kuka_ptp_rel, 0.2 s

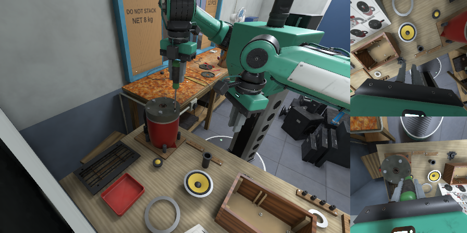R joints 117 9 -100 82 116 -88 38, 576 48 367, 0 0 -100, -53 85 0, 29. L joints 99 59 -84 116 -80 100 -134, 501 284 297, 0 0 -100, -22 -98 0, 15. Torso joints 604. Base. Camera 837 516 602, -39 -69 -61, -88 46 4

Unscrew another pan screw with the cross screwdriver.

R: PTP_REL {A1 -1.88, A2 0.67, A3 2.56, A4 0.45, A5 -2.43, A6 -1.39, A7 -22.45}
R: GRIP(0.0)
L: PTP_REL {A1 -0.07, A2 0.02, A3 -0.04, A4 0.07, A5 -0.08, A6 -0.08, A7 0.04}
SET_torso({t1 0.9})
